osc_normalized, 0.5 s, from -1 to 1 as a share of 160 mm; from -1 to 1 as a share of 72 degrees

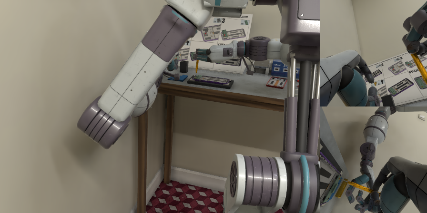R 590 261 942, 59 79 -17, -79 61 7, 0, tips 24 47 133, 27 69 135, 9 56 79. L 671 354 903, 88 -31 -36, -41 -10 -91, 3, tips 24 -41 133, 27 -75 135, 9 -54 93. Base. Camera -817 214 1254, 92 13 -37, 15 -99 3

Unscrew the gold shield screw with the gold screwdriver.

[-0.006, 0.006, -0.002, -0.007, -0.001, 0.113, 1.00, 0.000, 0.000, 0.000, 0.000, 0.000, 0.000, 0.000, 0.000, 0.000, 0.000, 0.000, 0.000, 0.000, 0.000, 0.000, 0.95, 0.000, 0.000, 0.000, 0.000, 0.000, 0.000, 0.000, 0.000, 0.000, 0.000, 0.000, 0.000]
